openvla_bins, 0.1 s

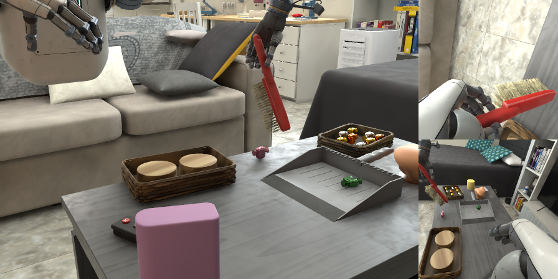R -250 -167 701, 9 69 72, 100 -5 -7, 96, tips 15 -12 123, 21 106 124, 4 106 125, -13 107 122, -28 104 102. L 154 -211 1130, -29 90 -33, 20 -28 -94, 16, tips 21 -36 123, 24 -70 125, 4 -64 122, -12 -79 122, -28 -81 109. Camera 427, -1 -95 -32

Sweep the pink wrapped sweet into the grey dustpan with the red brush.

128 128 128 128 128 128 255 128 128 128 128 128 128 128 128 128 128 128 128 128 128 128 128 127 129 128 130 129 2 128 128 128 128 128 128 128 128 128 128 128 128 128 128 128
